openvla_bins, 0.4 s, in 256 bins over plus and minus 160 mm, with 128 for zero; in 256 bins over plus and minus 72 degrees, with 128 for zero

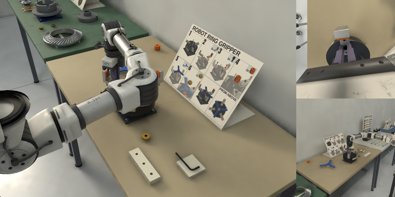R -135 -80 1208, 0 79 61, 41 -56 72, 12. Base. Camera 796, 1 -80 -61

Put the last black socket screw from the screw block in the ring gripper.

128 128 128 128 155 149 63 128 128 128
